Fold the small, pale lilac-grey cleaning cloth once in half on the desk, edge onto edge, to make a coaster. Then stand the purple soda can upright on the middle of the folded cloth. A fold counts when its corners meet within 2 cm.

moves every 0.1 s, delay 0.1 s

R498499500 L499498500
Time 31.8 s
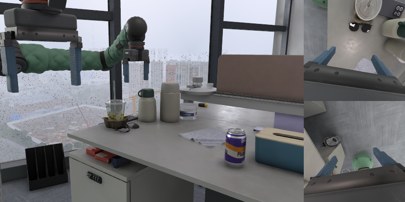C511 R453518370500600500436500423110e338477318 L486532524500600500563500577110e432514632

L502500500500503500500
L507502499500507500496
R499498500 L515505497500512500500
L523509496500518500497
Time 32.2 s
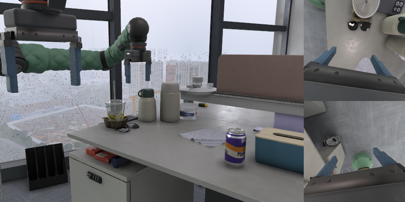C511 R453518370500600500436500423110e338477318 L490534523500600500571500570106e433513630

L530511495500523499500
L534513495500526499497
L534513494500527499500
L535514495500528500497
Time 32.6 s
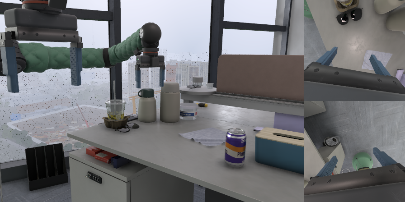C511 R453518370500600500436500423110e338477318 L502539521500600500589500545100e437509628

L535513495500528500500
L535514495500528499496
L534514494500527499500e518479480
L535513494500527499497e519477479
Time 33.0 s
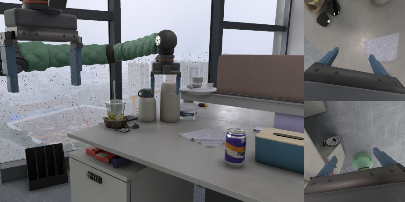C511 R453518370500600500436500423110e338477318 L520547518499600500600501499093e445502620

L535512494499527499500e519474477
L534514495499527499497e519475476
L533513496500527499500
L530514496500527499497
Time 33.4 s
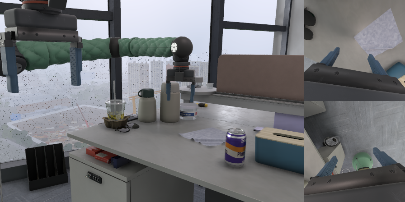C511 R453518370500600500436500423110e338477318 L533553516499600500593501464087e450495614

L530516495500526499500
L532519494500526499497e522476465
L531522494500524499500e523474461
L532523495500522499500e523478459
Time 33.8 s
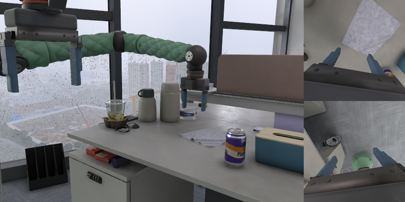C511 R453518370500600500436500423110e338477318 L547562514499600500573501431081e457487604

L527522496500517499500e521486462
L518517497499513499500e517487467
L509508499499508499500e511490477
L502501500
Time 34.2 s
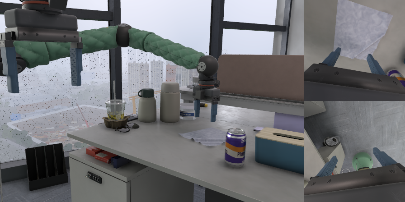C511 R453518370500600500436500423110e338477318 L558571512500600500554500416081e463478590

hold
hold
hold
L499498500
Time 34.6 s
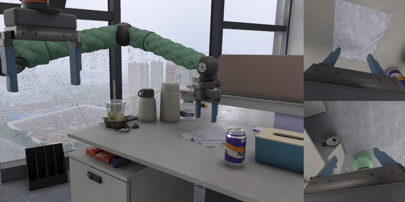C511 R453518370500600500436500423110e338477318 L558571512500600500553500415081e463478590

hold
L497496500
L497495500
hold
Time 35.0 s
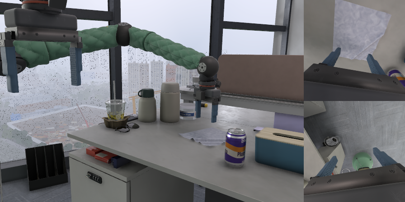C511 R453518370500600500436500423110e338477318 L558571512500600500553500415081e463478590

hold
hold
L499505502500500500497
L500512504500500500492
L501522507501501500500
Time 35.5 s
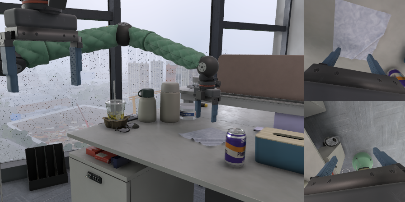C511 R453518370500600500436500423110e338477318 L558573513500600500553500415074e464479590

L502528508501502500497e511499479
L502528507e511498478
L502521504500501500500
L500517504
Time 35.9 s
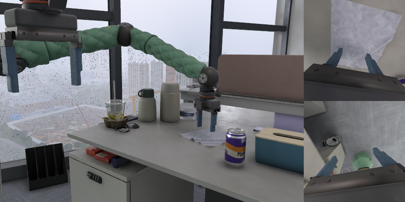C511 R453518370500600500436500423110e338477318 L560583515500600500552500415070e465479587

L499513503e509502483
L498511501e509498481
L498509500e509497480
L498506500e508501484
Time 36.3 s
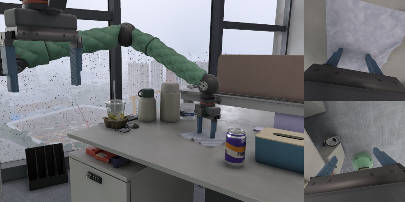C511 R453518370500600500436500423110e338477318 L560590516500600500551500414070e467478583

hold
hold
hold
R502501505500498499500 L494504497
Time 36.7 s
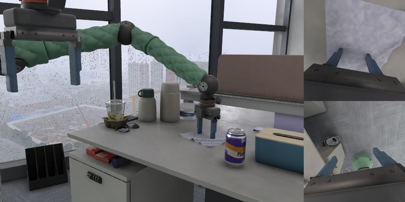C511 R453518370500600500436500423110e339477318 L560590516500600500552500414070e467478582

R506504510500496499494 L490502491
R511507517500493498500 L484501484
R514510524500490497489 L479501479500499500500
R517513531500487497500 L475501475500498501500
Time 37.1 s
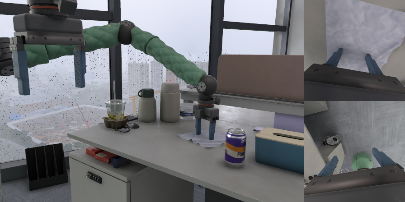C511 R457521375502600500443501418099e344480321 L556590511500600500552500414070e467476582

R519514533500486497494e528510518 L475501474
R521515535500486497500e531511521 L475501472500499500500
R521515536500485496494e532514522 L475501473
R522516536500485496500e530514522 L475501473500499501500
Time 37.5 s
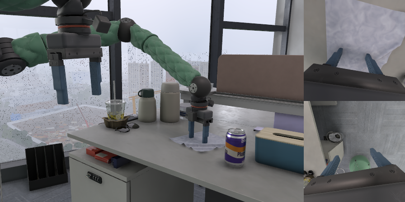C511 R465527388505600500459502409093e352482326 L548590501500600500553500415070e467474580

R521515535500486496495e528513522 L474501473500498501500
R521515535500486496500e528515523 L475502473
R521516536500485496494e529516525 L474502473
R522516537500485496500e528516526 L474502472500499500500
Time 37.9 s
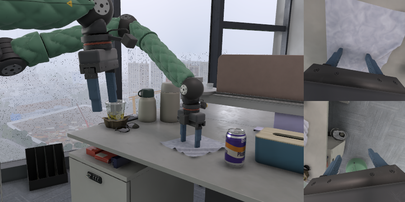C511 R477535405511599502482504402076e366488337 L537590488500600500555500417070e469469573

R522515537500485496495e527516527 L475502473
R521515535500486497500e528517529 L476502475500499501500
R522516536500486497494e528517531 L477502476500498501500
R521515536500486496500e524516529 L482502481
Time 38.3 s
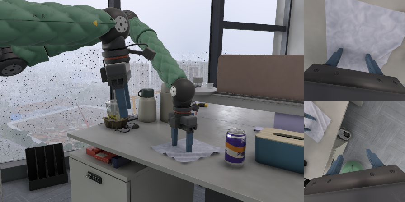C511 R487543421514599505505504400065e376493347 L527590477500600500557500418070e470465567

R521516537500485496495e524518531 L486500486
R521516535500485496500e524519532 L492493493
R521518536500485496494e523520533 L496484497
R519518534500486496500e520518532 L502471502
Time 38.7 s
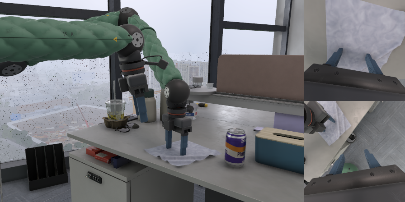C511 R496550435517598508524504403060e383497356 L523590473500600500557500418070e470464565

R518520534500485496496 L508462505500500500488e496493503
R518520531500487496500 L520465512e499496501
R518523531500488496497 L532471517500500500479
R516525527500490497500 L537483522
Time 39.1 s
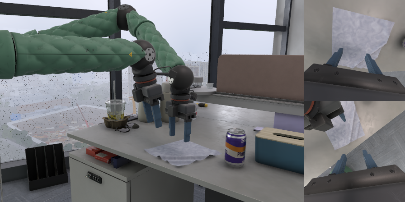C511 R506560451520597512546501411047e392505371 L530575476500600500557500418049e467460570

R514521523500492498500 L537487520501500500496
R509515516500494498500 L529490516
R504509510500496498500 L518492510
R501503504 L507494505500500499500
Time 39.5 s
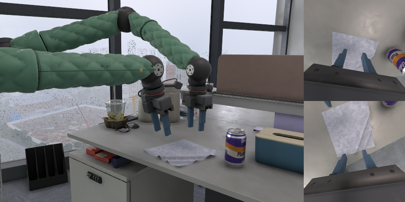C511 R512569459521597514556500417047e396510379 L545571484499600501557501418045e468462570

R499499502500499499497
R498498501500500500497 L499498501
hold
hold
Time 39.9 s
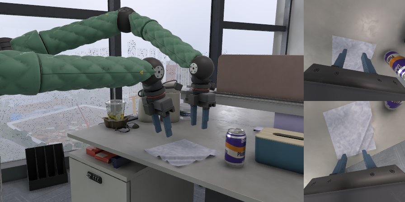C511 R512570461521597514557500418044e396511379 L546571484500600501557501418045e467463571

hold
hold
hold
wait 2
R497497499 L498498499
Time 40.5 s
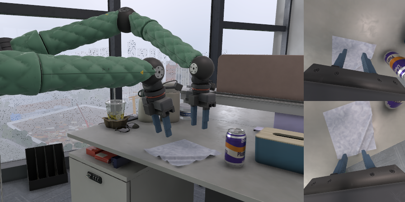C511 R512570461521597514557500418044e396511379 L546571484500600501557501418045e468463571

R497496499
hold
L498497500
hold
R499500500 L498499501
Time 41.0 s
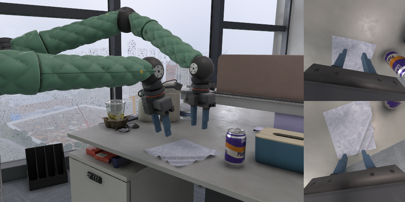C511 R511569460521597514557500418044e396510379 L546571484500600501557501418045e468462571

R499506500 L498505501
R499513500 L499512501
R500522501501499499500 L499521501
R500528501e504520511 L499527501
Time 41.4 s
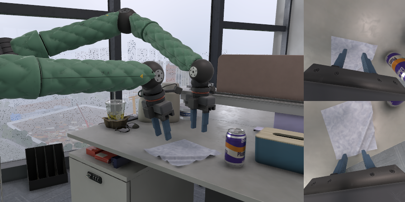C511 R512575461521597515557500418044e396514379 L546576484500600501557501418045e469465570

R500529501 L499527501499499499500
R499526501 L499524501
R499518501 L499517501
R499513500 L498512501
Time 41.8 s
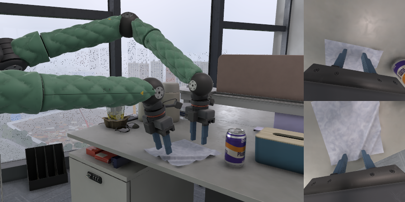C511 R512586461522596515558500418044e396519380 L546587485500600500558500418045e470468568

R499510500500499500500 L498508500
R498508500 L499507500
L499503500
R499503499
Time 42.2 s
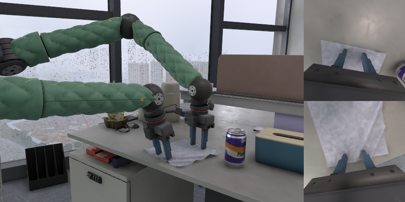C511 R512590461522596516558500419044e396522381 L546590485500600500558500418045e472470567

hold
hold
R499502500500500500492 L499501501500500500490
R499502500500500500490 L499501501500500500490
R499502499500500500490 L499500501500500500490
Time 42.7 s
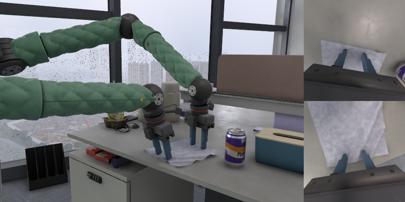C511 R512590461522596516558500419034e396523381 L546590485500600500558500418045e472471567

hold
R499502499500500500497 L499500500500500500490
hold
hold
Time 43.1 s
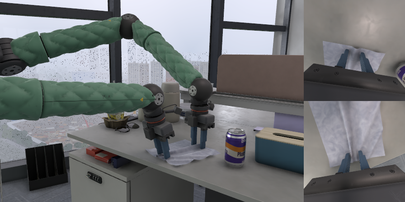C511 R512590461522596516558500419026e396523381 L546590485500600500558500419035e472471567

hold
R499502500
R499502500500500500490 L498500501500500500490
hold
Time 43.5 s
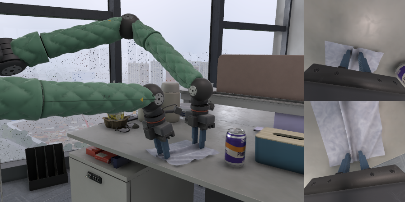C511 R512590461522596516558500419017e396523381 L546590485500600500558500419016e472471567

hold
hold
R499502499500500500492 L498500500500500500492
R499502499500500500492 L498500500500500500492
R498502500500500500495 L499501500500500500495
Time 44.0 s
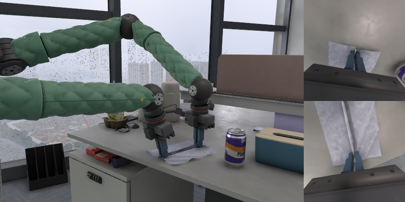C511 R512590461522596516558500419006e396523381 L546590485500600499558500419004e472471567

hold
L498500501
hold
R499500499499500500500 L499499501
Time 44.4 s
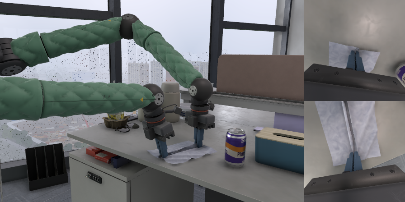C511 R512590461522596516558500419002e396523381 L546590485500600499558500419002e472471567

R499493499498500499500 L499492500499500498500
R499484498496501497500 L499483499497500497500
R500473497493501495500e503480505 L499472498493500495500
R500466496491500493500e505474507 L500466497490500493500
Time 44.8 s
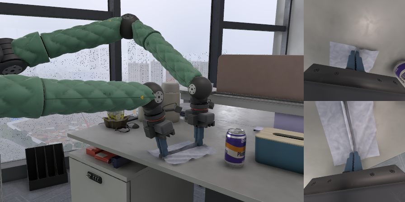C511 R513586461524596511558495418002e396517381 L547587484502600496558495419002e469469573

R502465495488500491500e505470509 L502465495488500491500
R504468492485500490500 L504468492486500489500
R504476493487500491500 L504476494488500491500
R503481494491500494500 L503481495490500493500
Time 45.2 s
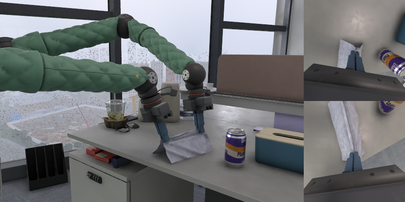C511 R514573458537593494556473422002e397503381 L548573482516596478556473421002e464470586

R500490496495500497500 L501490496
R499496498
R499499499500500499500
hold
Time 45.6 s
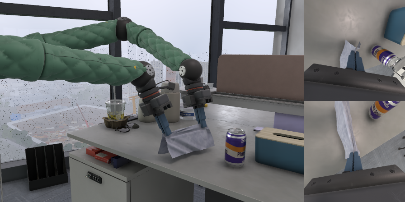C511 R515570457540591488555466423002e397500382 L549570481520594472555466423002e463471588

R498498501
L498497501
hold
hold
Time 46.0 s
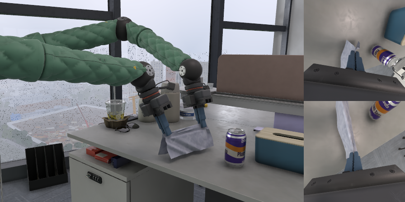C511 R515570457541591488554466423002e397500382 L549570481520594472555466423002e462471588

hold
hold
hold
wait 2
R494501506 L494501506
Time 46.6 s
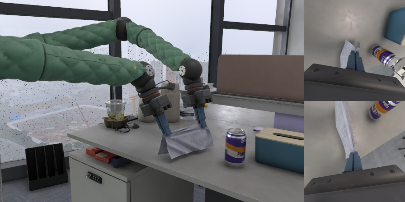C511 R515570457541591488554466423002e397500382 L549570481520594472554466423002e462471588

R489504513 L489504513
R483507521 L483507522
R480508526e505508513 L480508526
R478511528499500500500e506508516 L479510528499500499500
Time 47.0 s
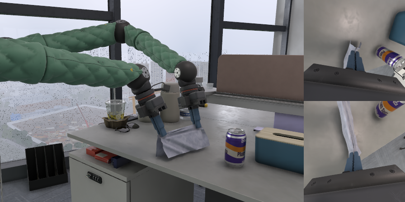C511 R509573465541590488554466423002e397501383 L543574489520594472554466423002e458476598

R479512527e506508517 L479512528
R479514527498500499500e506509518 L479516529498500499500e484532529
R481514525497500498500e507508520 L481514526497500498500
R483514521497500498500e506509518 L483513521497500497500e492514512
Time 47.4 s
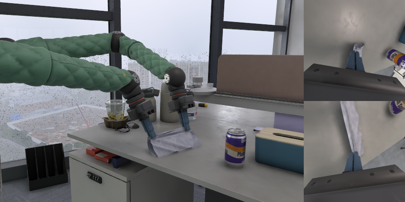C511 R501580477542589486554462424002e399502389 L535580501522593469554462425002e449491614

R485514517497500498500e505510517 L485514518498500498500e485536521
R488513513497500498500e505510516 L487511514498500498500e484545520
R491511511e504511514 L489513514498500499500
R494505506499500499500e503508510 L494504507
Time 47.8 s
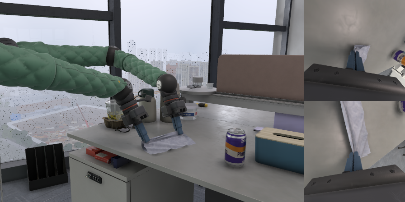C511 R497585483545588483553458426002e400504392 L531586507524591466553459426002e442506622

Re502506507 L496501502499500499500
hold
R499498500 L498498500500500500500
hold
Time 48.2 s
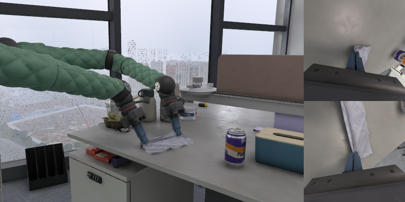C511 R496586484545587482553458426002e401504393 L530587508525591465552458426002e440511625

hold
L498498501
R498498499500500500513 L498497501500500500513
hold
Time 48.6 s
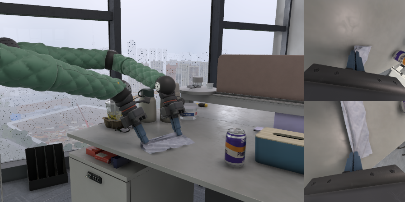C511 R496586484545587482553458426002e401504393 L530587508524591465552458426002e440511625

L498498500
hold
hold
hold
R497497504 L495496504
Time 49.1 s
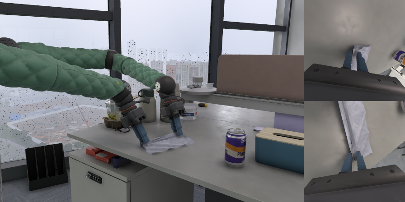C511 R496586484545588482553458426015e401504393 L530587508524591465553458426015e440511625

R492495509 L491494510
R488490511501500500510 L490488512501500501508
R485482508503500502500 L492479507503500502500
R484472499506500504525e497496489 L498468498505500503518
